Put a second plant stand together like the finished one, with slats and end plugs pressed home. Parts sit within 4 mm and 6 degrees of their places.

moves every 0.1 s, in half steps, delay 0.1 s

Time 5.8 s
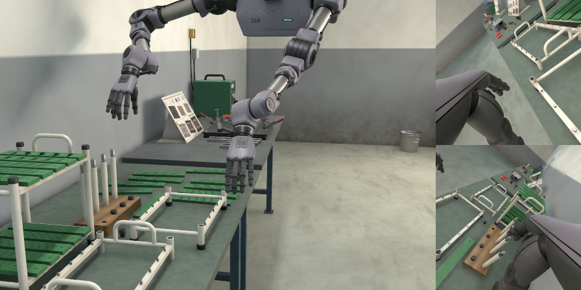C513 R422560645500600500479500402096t515488623i526605624m505606625r484606622l460602603e421477743 L512600567500600500521500598096t515512623i526395624m505394625r484394622l460398603e569508640

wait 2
Lr501511501l500502501
Lr504542494l505524507
Lr505563467l511553495
Lr503549448l512560467
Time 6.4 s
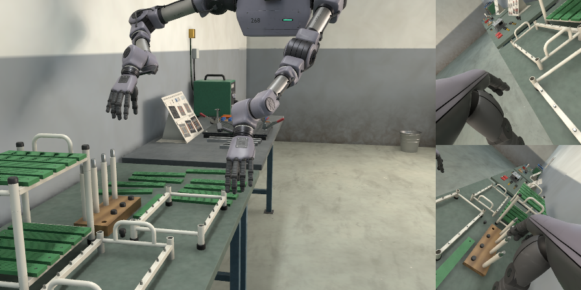C513 R422560645500600500479500402096t515488623i526605624m505606625r484606622l460602603e421477743 L512600567500600500521500598096t515512623i526395624m505394625r488439613l466427609e569508640

Lr501521458l507537454
Lr500503480l501509467
Lr500501493l499498485
Lr500500495l500499494
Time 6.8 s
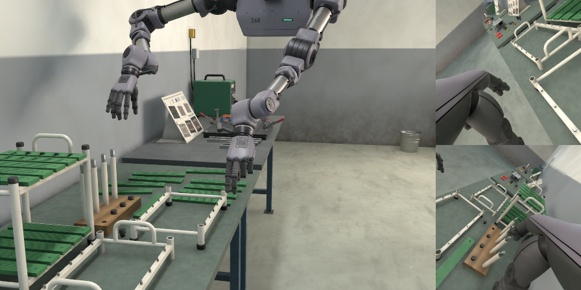C513 R422560645500600500479500402096t515488623i526605624m505606625r484606622l460602603e421477743 L512600567500600500521500598096t515512623i526395624m505394625r489461570l473462563e569508640

hold
Rr501490501l500498501
Rr504458494l505476507
Rr505437467l511447495
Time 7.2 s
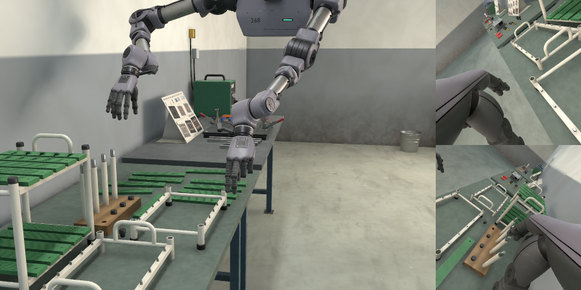C513 R422560645500600500479500402096t515488623i526605624m505606625r485589622l462595607e421477743 L512600567500600500521500598096t515512623i526395624m505394625r489460566l473463560e569508640

Rr503450447l512440467
Rr501479458l507463454
Rr500498478l501491467
Rr500500492l499502485
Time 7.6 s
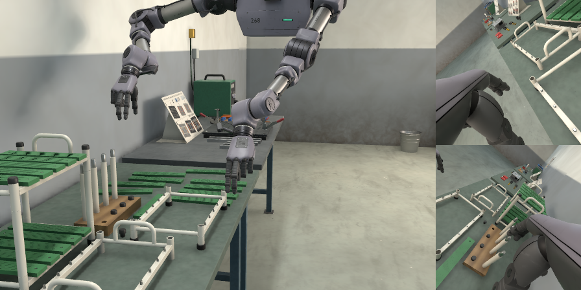C513 R422560645500600500479500402096t515488623i526605624m505606625r489540570l473536566e421477743 L512600567500600500521500598096t515512623i526395624m505394625r489460566l473463560e569508640

Rr500500496l500501494
R513502500496496499500 L508500490496500501500
R534504500492492498500 L519502475487498502500
R561506501487486496500t500504501i500497501m500496500 L540502456475496505500t500497501i500503501m500504500
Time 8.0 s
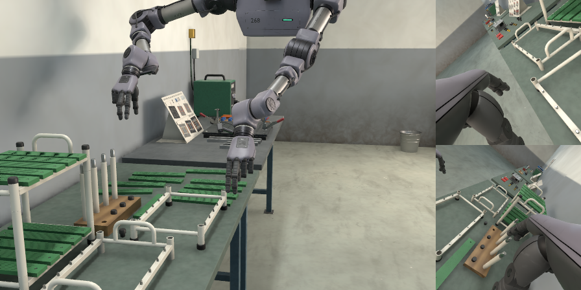C513 R425560645501600497482498402096t515488623i526605624m505606625r489540566l473537560e422480745 L514600565499600496520504598096t515512623i526395624m505394625r489460566l473463560e570509640

R583504498478480495500t500507501i499493501m500493500 L553500442466498508500t500493501i499507501m500507500
R592498495472480495500t500509501i499490501m500490500 L567498436459502510500t500490501i499510501m500510500
R592488490470482496500t500510500i499490500m500490500 L574492436455506510500t500489500i499510500m500510500
R582478487470484501500t500510500i499491500m500489500 L576492449455512510500t500490500i499509500m500511500
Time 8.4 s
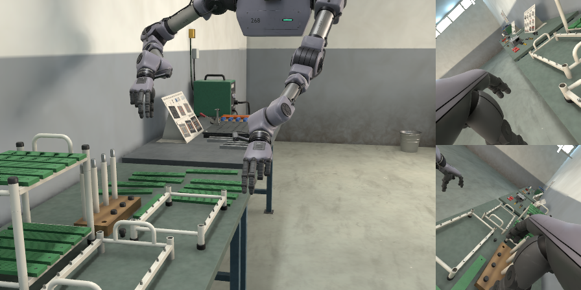C513 R443559643505598480496480402082t515498624i525594626m505596625r489540566l473537560e434497755 L527599551493595469520532593082t515502624i525406626m505404625r489460566l473463560e579517644

R573472484470486503500t500511500i499490500m500489500 L573488463455518508500t500490500i499510500m500511500
R563468483472490503500t500511500i499490500m500489500 L568490480462522506500t500490500i499510500m500511500
R549468487476494503500t500511500i499490500m500489500 L550496495473522504500t500494500i499509500m500505500e552528515
R540470488478496503500t500502500i500499500m500499500 L527498501t500495500i500503500m500505500e534514505
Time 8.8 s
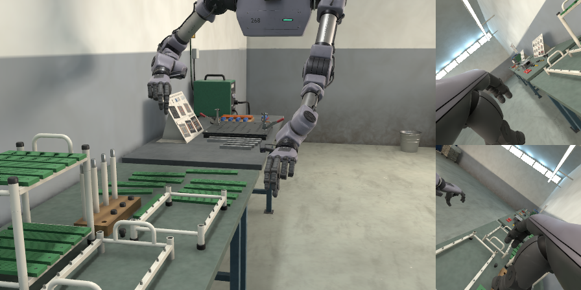C513 R457552639505592461504461408055t515512624i524582626m505582625r489540566l473537560e449510761 L540597545482583447531556577058t515490624i524418626m505417625r489460566l473463560e590525648

R533472488480496504500t500514499i500494499m500494499r500500498l500500498 L510498501496504501500t500496500i500503500m500504500e515504501
R521480492487498502500t500501500i500498500m500497500r500500499l500500499 Lt500491499i500504499m500505499r500500499l500500499e504500501
Rt500502500i500495500m500495500 L500500500t499500500i500501500m500501500r500499500
Rt500508499i500495499m500496499 Lt500501500
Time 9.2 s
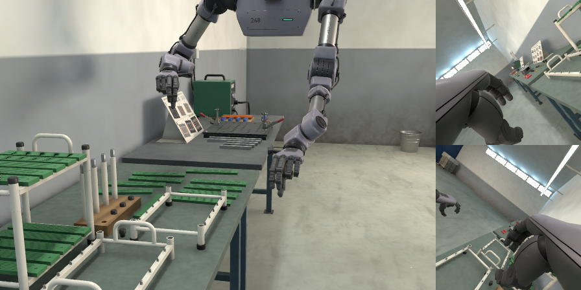C513 R462548637504588452506452412046t515517624i523578626m505577625r489540565l473537559e457515762 L541597545481582446532557576047t515484624i523422625m505421625r489460566l473463559e591525648

Rt502524495i499488498m500490497r500501498l500501498 Lt500502500i500499500
Rt500499500i500501500m500500501r500500501l500500501
Ri500504501l500500501 L502498501497500501500r500501500
L508496501494504500500
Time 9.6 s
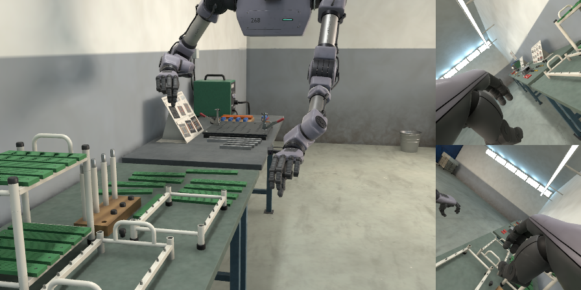C513 R461548637504588452506452412036t515523624i523574625m505574625r489540566l473538559e457515762 L541596545481582445532558575050t515486624i523421625m505421625r489460566l473463559e592525648

Rm500502500 L518496502489508501500
L529496507485514501500
L537496516483522501500
L541498528484530499500
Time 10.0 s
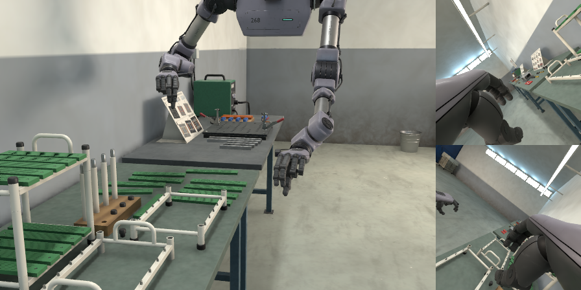C513 R461548637504588452506452412043t515518624i523576625m505576625r489540566l473538559e457515762 L546595546474576440539565565050t515486624i523421625m505420625r489460566l473463559e596528651

L547504543487538496500
L556514560492544491500
L563526578503548484500
L572536589513548479500
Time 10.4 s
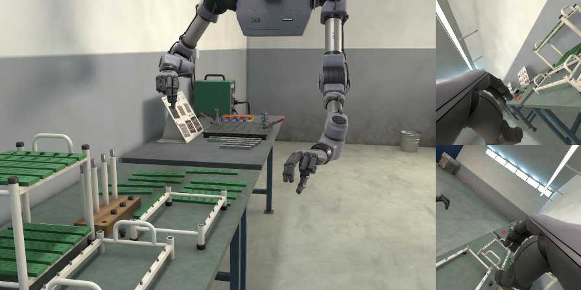C513 R461548637504588452506452412043t515518624i523576625m505576625r489540566l473538559e457515762 L557598558462575446561565547050t515486624i523421625m505420625r489460566l473463559e606534661

L585544600522546471500
L598548604530540466500
L606544600536532461500
L609536591537524459500
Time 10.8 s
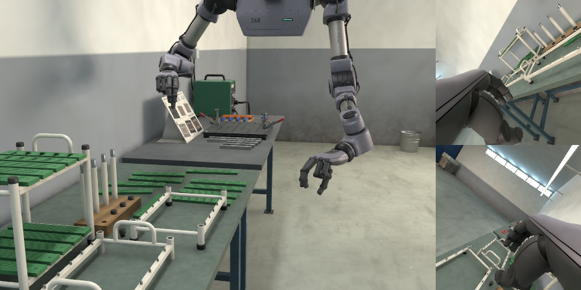C513 R461548637504588452506452412043t515518624i523576625m505576625r489540566l473538559e456515762 L577608581469591474585539536050t515486624i523421625m505420625r489460566l473463559e618538672

L608526582535516459500
L596518567530508461500
L576510550523504470500
L553504532515502480500
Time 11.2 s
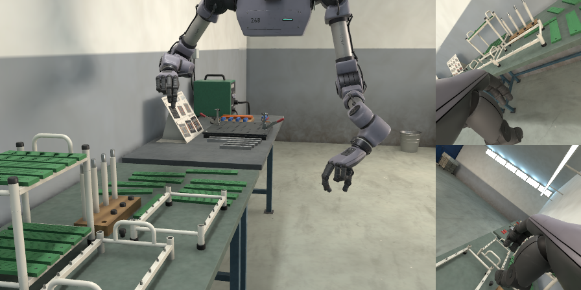C513 R461548637504588452506452412043t515518624i523576625m505576625r489540566l473538559e457515762 L598612597494600496594507534050t515486624i523421625m505420625r489460566l473463559e626538679

L528500518508500488500
L509500505504500495500
hold
hold
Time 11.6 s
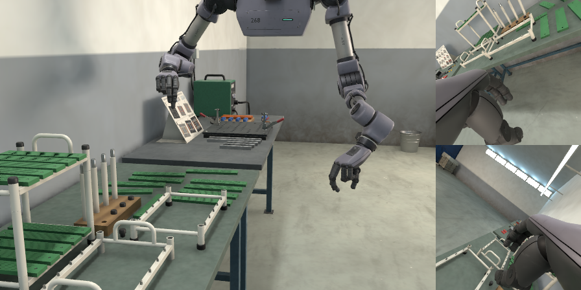C513 R461548637504588452506452412043t515518624i523576625m505576625r489540566l473538559e457515762 L602613599499600500594501534050t515486624i523421625m505420625r489460566l473463559e627538680

hold
R500498500 L499500502
R509488497493500502500
R522472490484500505500
R532456487476500509500
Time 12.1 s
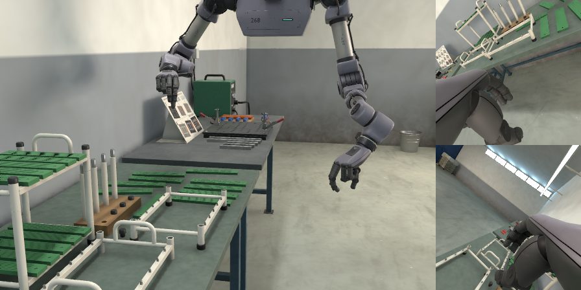C513 R463546637503586449506449414043t515518624i523576625m505576625r489540566l473538559e461517763 L602613599499600500594501534050t515486624i523421625m505420625r489460566l473463559e627538680

R529452488476502509500
R517462493481502506500
R508482496
hold
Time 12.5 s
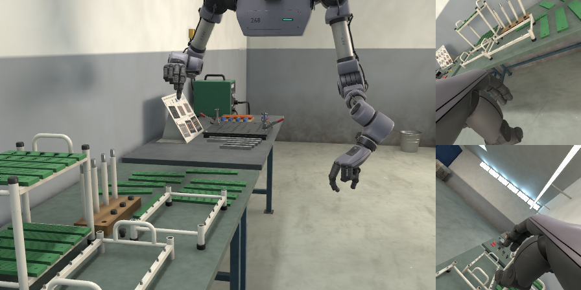C513 R467538634498578437508437422043t515518624i523576625m505576625r489540566l473538559e471522763 L602613599499600500594501534050t515486624i523421625m505420625r489460566l473463559e627538680

hold
hold
B500500499
B500502496
B499504491
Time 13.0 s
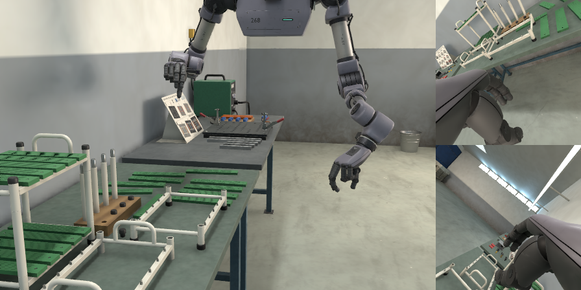C513 R467537634498578437508437423043t515518624i523576625m505576625r489540566l473538559e471522764 L602613599499600500594501533050t515486624i523421625m505420625r489460566l473463559e627538680

B498506485
B497508480
B497510475
B497512470
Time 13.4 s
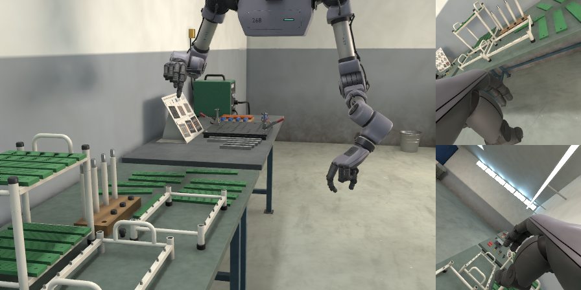C513 R466537639495578437505437422043t515518624i523576625m505576625r489540566l473538559e477522769 L599613597499600500596501529050t515486624i523421625m505420625r489460566l473463559e628538677

B497513465
B496515460
B495518455
B495520452
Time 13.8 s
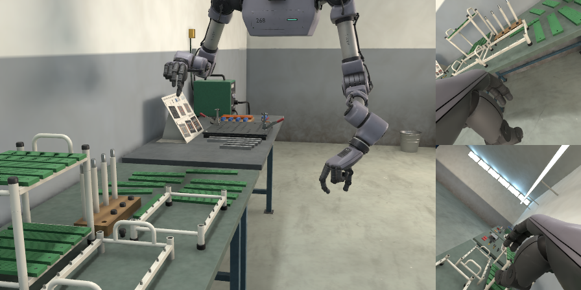C513 R465537649489578438496437422043t515518624i523576625m505576625r489540566l473538559e490522778 L592613593499600500598501518050t515486624i523421625m505420625r489460566l473463559e630538669

B495521448
B495523443
B494525438
B494526434
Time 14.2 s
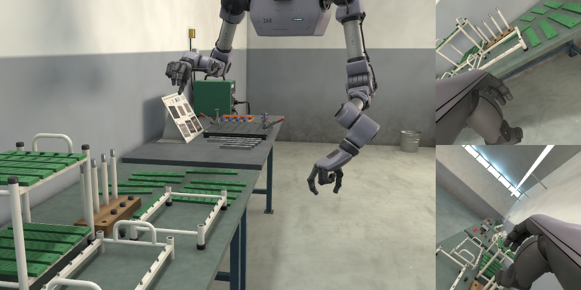C513 R465537665479578441484437424043t515518624i523576625m505576625r489540566l473538559e512522788 L582613589499600500600501502050t515486624i523421625m505420625r489460566l473463559e631538657

B494527432
B493529428
B493530425
B493531422
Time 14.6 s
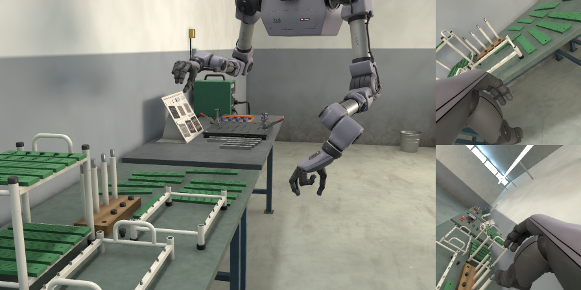C513 R469537684467578446469437429043t515518624i523576625m505576625r489540566l473538559e539522796 L568613586499600500598501482050t515486624i523421625m505420625r489460566l473463559e629538643

B493532419
B493533418
L500500500 B493533417
B493534416
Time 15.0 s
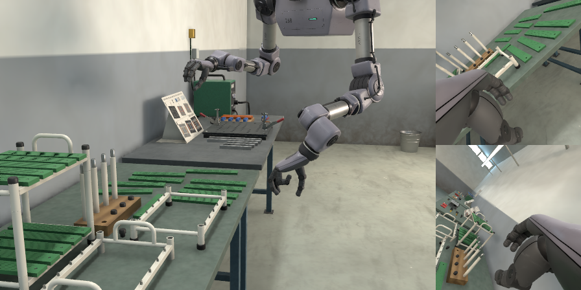C513 R478537706455578455452437438043t515518624i523576625m505576625r489540566l473538559e574522797 L550613587499600500591501459050t515486624i523421625m505420625r489460566l473463559e623538627

B493534414
B492535413
B492535412
B492535413
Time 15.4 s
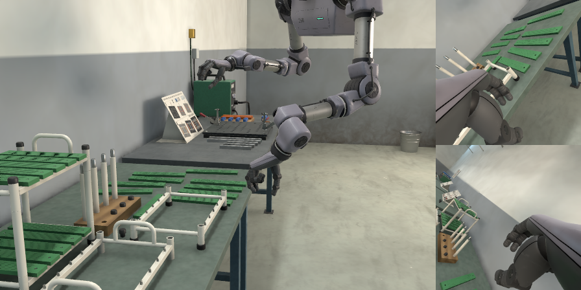C513 R493537726446578468438437452043t515518624i523576625m505576625r489540566l473538559e609522789 L533613592499600500578501437050t515486624i523421625m505420625r489460566l473463559e613538612

B493535411
B493535412
B493536410
B492536411
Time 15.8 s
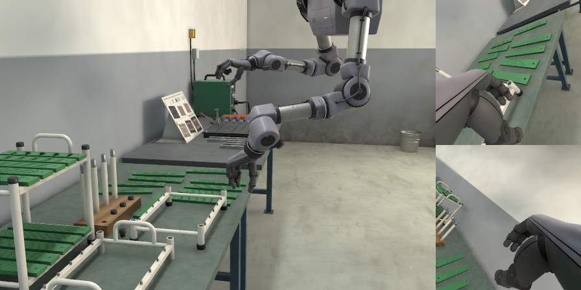C513 R512537742439578483428437470043t515518624i523576625m505576625r489540566l473538559e641522772 L517613602500600501559501419050t515486624i523421625m505420625r489460566l473463559e600538600

B492534416
B492534415
B493533417
B493532421
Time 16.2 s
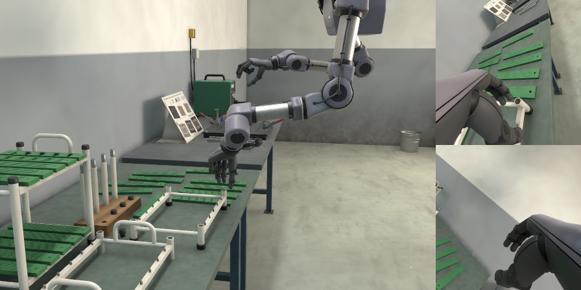C513 R535538751437578499423437489043t515518624i523576625m505576625r489540566l473538559e667522749 L505613615500600500537501407050t515486624i523421625m505420625r489460566l473463559e585538593

B493532421
B493530425
B494528428
B494527431
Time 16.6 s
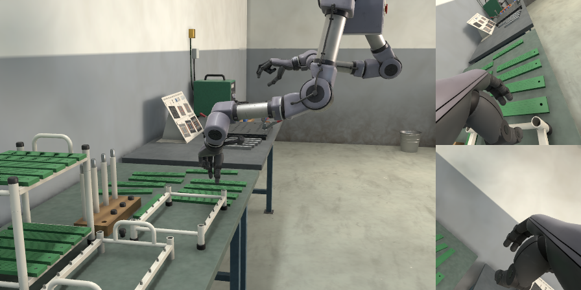C513 R557537754438578514422437507043t515518624i523576625m505576625r489540566l473538559e685522723 L496613629500600501515501401050t515486624i523421625m505420625r489460566l473463559e570538589

B494526434
B494525437
B494524441
B495521447
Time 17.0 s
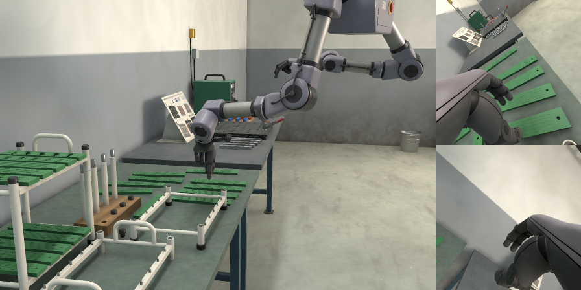C513 R576538754442578525425437521043t515518624i523576625m505576625r489540566l473538559e695522699 L492613642500600501495501400050t515486624i523421625m505420625r489460566l473463559e557538589

B495520450
B496518455
B496516460
B496514463
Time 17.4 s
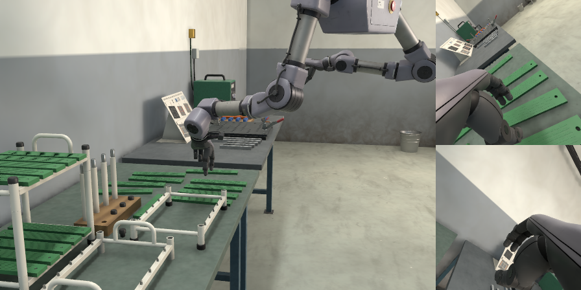C513 R589538751446578533429437532043t515518624i523576625m505576625r489540566l473538559e699522681 L490613652500600501481501402050t515486624i523421625m505420625r489460566l473463559e547538590

B496512468
B497510474
B498509479
B499506485
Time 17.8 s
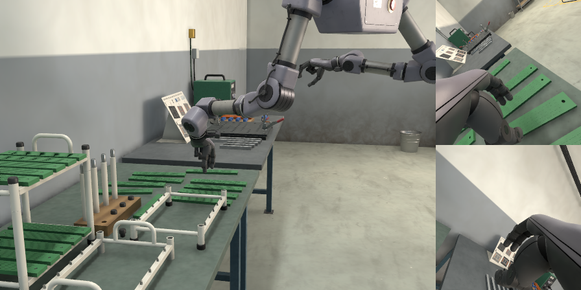C513 R597538748450578538432437538043t515518624i523576625m505576625r489540566l473538559e701522669 L490613659500600501473501404050t515486624i523421625m505420625r489460566l473463559e542538592

B499504490
hold
hold
hold
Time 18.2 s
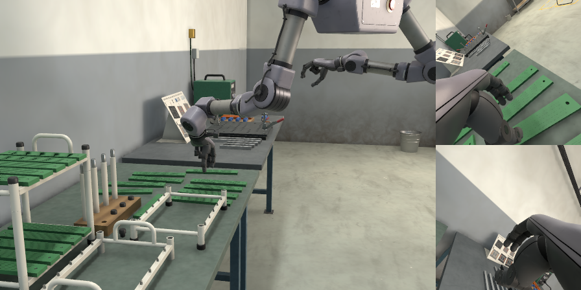C513 R599538747451578539433437540043t515518624i523576625m505576625r489540566l473538559e701522667 L490613660500600501470501405050t515486624i523421625m505420625r489460566l473463559e541538592

hold
hold
R500502500 L500502500
R500512500e500512500 L500512500e500512500
R500530500e500530500 L500530500e500530500
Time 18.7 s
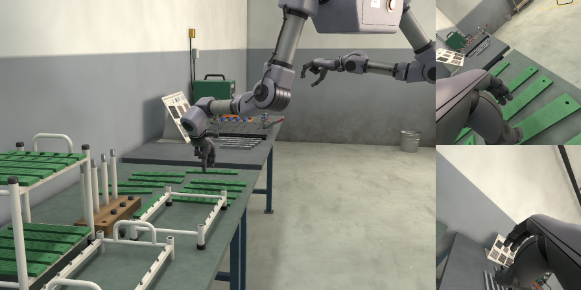C513 R599538747451578539433437540043t515518624i523576625m505576625r489540566l473538559e701523667 L490613660500600501470501405050t515486624i523421625m505420625r489460566l473463559e541539592

R500546500e499544497 L500544500e499542502
R500550500e496546494 L500550500e499544504
R500550500e497546495 L500550500e499542504
R500544500e498542499 L500544500e499542502
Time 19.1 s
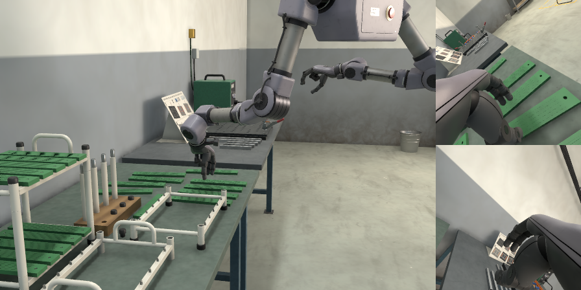C513 R599547747451578539433437540043t515518624i523576625m505576625r489540566l473538559e700532666 L490623660500600501470501404050t515486624i523421625m505420625r489460566l473463559e541548593

R500534500e503540505 L500534500e501542496
Re506526508 Le502530494
hold
R500500500
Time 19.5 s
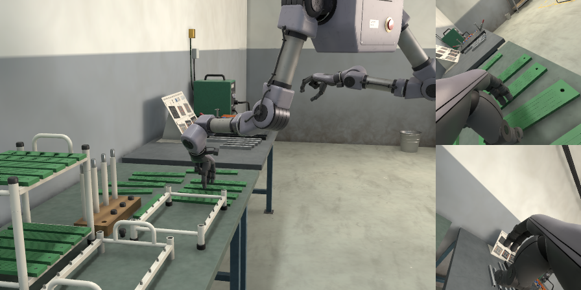C513 R599553747450578539433437540043t515518624i523576625m505576625r489540566l473538559e701538667 L490628660500600501470501405050t515486624i523421625m505420625r489460566l473463559e541554592

L500502500
hold
hold
L502516501
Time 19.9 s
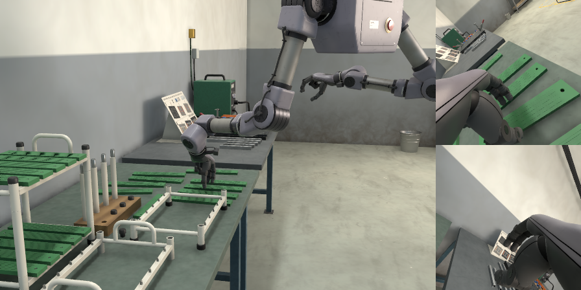C513 R599553747451578539433437540043t515518624i523576625m505576625r489540566l473538559e701538667 L490628660500600501470501405050t515486624i523421625m505420625r489460566l473463559e541554592

L504532501
L506536502
L504530501
L500526500
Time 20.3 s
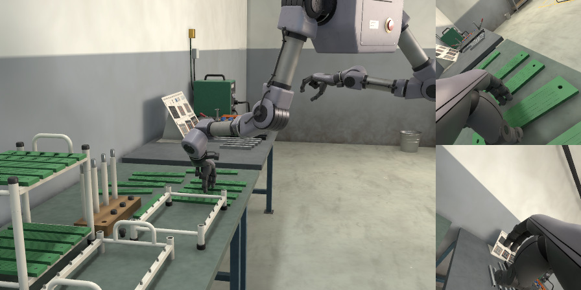C513 R599553747451578539433437540043t515518624i523576625m505576625r489540566l473538559e701538667 L491634661500600501470501405050t515486624i523421625m505420625r489460566l473463559e540554595

L500524500
L500516500
hold
Lt499499501i500501500m500501500
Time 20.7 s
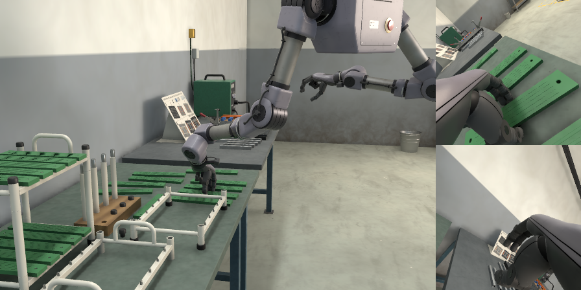C513 R599553747451578539433437540043t515518624i523576625m505576625r489540566l473538559e701538667 L491637661500600501470501404051t516486624i523421625m505421625r489460566l473463559e540554597

Lt499495501i500505500m500505500
hold
Lt499495500i500505500m500505500
Lt499495500i500505500m500505500
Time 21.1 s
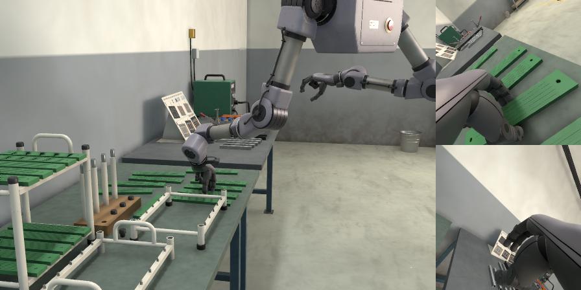C513 R599553747450578539433437540043t515518624i523576625m505576625r489540566l473538559e701538667 L491637660500600500470500404044t516485625i523426625m505425625r489460566l473463559e540554597

Li500505500m500505500
Lt499495500i500505500m500505500
Lt499498500i500505500m500501500
Lt499494499i500502499m500502499
Lt500479496i499508498m500508497r500499498l500500499
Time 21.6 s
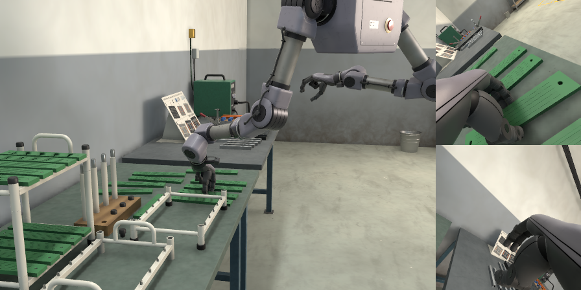C513 R599553747450578539433437540043t515518624i523576625m505576625r489540566l473538559e701538667 L491637661500600500470500404040t516485625i522431625m505430625r489460566l473463559e540554597

Lt502465491i499514496m500514495r500500497l500500497
Lt503461488i499516495m500516494r500500497
Lt503461487i499517495m500517494r500500497l500500498
L504504501i499518495r500500497l500500498
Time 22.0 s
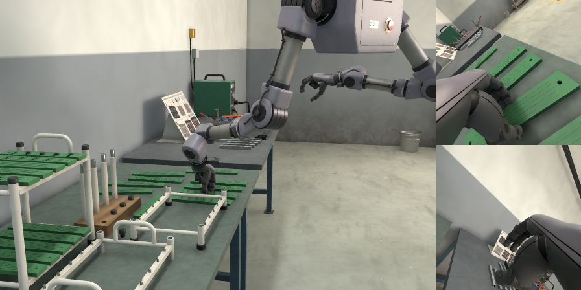C513 R599553747450578539433437540043t515518624i523576625m505576625r489540566l473538559e701538667 L491637660500600500470500404036t516483624i522432625m505432625r489460563l473463556e540554597

L503500503t503463488i499517495r500500497l500500498
L501492503t503466490i499516496m500515494r500500497l500500498
L500484500t502471492i499514496m500513495r500499497l500499498
L499476497t502476494i499511497m500511496r500499497l500499498
